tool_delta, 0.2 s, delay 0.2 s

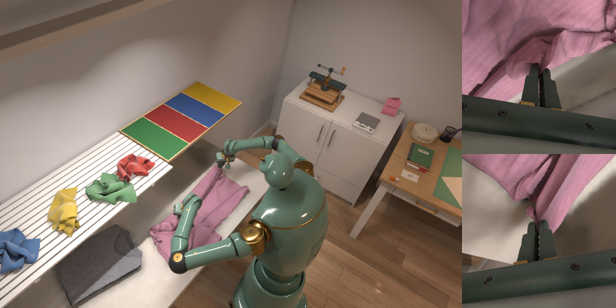R 48 1450 1356, -25 95 18, -92 -18 -34, 4. L -152 1440 972, -33 91 24, -94 -31 -12, 4. Base. Camera 2302, 5 70 71, 100 -8 0

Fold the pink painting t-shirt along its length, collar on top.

R500500501500500500499 L499501501500500500499 B530500500
